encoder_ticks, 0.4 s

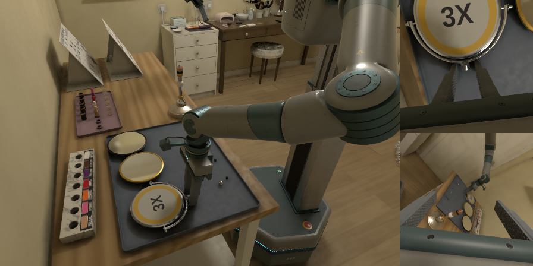R joints 74 85 -83 106 -22 73 -143, 435 -333 408, -10 94 -34, 61 32 72, 128. L joints 52 61 -84 101 -121 65 62, 532 413 19, 11 4 -99, 26 -97 -1, 37. Torso joints 845. Base. Camera 561 920 614, -9 -81 -58, -99 11 0
2893,3020,1102,3259,1799,2879,423,128,2640,2738,1097,3200,668,2785,2756,37,845,0,0,2048

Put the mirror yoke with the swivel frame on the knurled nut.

2893,3020,1102,3259,1799,2878,423,128,2638,2738,1097,3199,666,2781,2753,0,845,0,0,2048
